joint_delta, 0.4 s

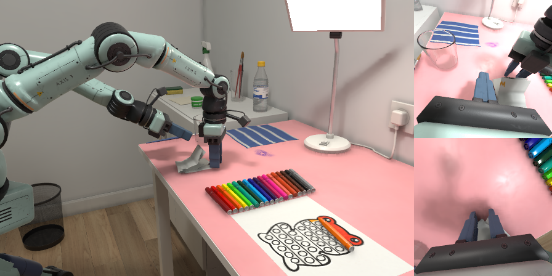R joints 44 36 11 66 -19 60 -131, 346 -545 19, 0 0 -100, -99 -17 0, 27. L joints -52 74 -5 59 47 -3 116, 396 -433 73, 47 -71 -52, -83 -55 0, 0. Torso joints 243. Camera -572 -891 425, 88 36 -32, 37 -93 -3

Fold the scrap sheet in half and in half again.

R531534537400581649468503
